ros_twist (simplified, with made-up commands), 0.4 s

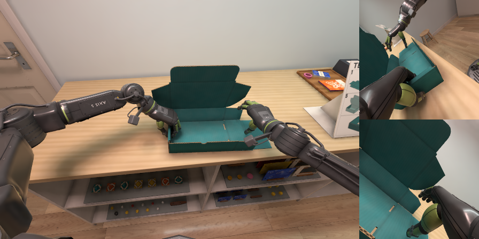R 587 -150 922, 51 17 -84, 78 32 54, 85, tips 15 -3 125, 21 97 126, 4 97 126, -13 97 122, -28 97 106. L 486 136 878, -3 -6 -100, -20 98 -5, 5, tips 15 -38 124, 21 -58 125, 4 -58 124, -13 -58 121, -28 -57 109. Base. Head 12 46. Camera 102 16 1381, 68 14 -72, 20 -98 0

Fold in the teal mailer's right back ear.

right_twist: {linear: {x: 0.006, y: -0.008, z: -0.006}, angular: {x: 0.01, y: -0.02, z: 0.00}}
right_gripper: {position: 0.092}
right_thumb: {thumb_x: 0.000, thumb_y: 0.000, thumb_z: 0.000}
right_index: {index_x: 0.000, index_y: 0.003, index_z: 0.001}
right_middle: {middle_x: 0.000, middle_y: 0.000, middle_z: 0.000}
right_ring: {ring_x: 0.000, ring_y: 0.000, ring_z: 0.000}
right_little: {little_x: 0.000, little_y: 0.000, little_z: 0.000}
left_twist: {linear: {x: 0.000, y: 0.000, z: 0.000}, angular: {x: 0.00, y: 0.00, z: 0.00}}
left_gripper: {position: 0.000}
left_thumb: {thumb_x: 0.000, thumb_y: 0.000, thumb_z: 0.000}
left_index: {index_x: 0.000, index_y: 0.000, index_z: 0.000}
left_middle: {middle_x: 0.000, middle_y: 0.000, middle_z: 0.000}
left_ring: {ring_x: 0.000, ring_y: 0.000, ring_z: 0.000}
left_little: {little_x: 0.000, little_y: 0.000, little_z: 0.000}
cmd_vel: {linear: {x: 0.000, y: 0.000}, angular: {z: 0.000}}
head: {pan: 0.00, tilt: 0.00}
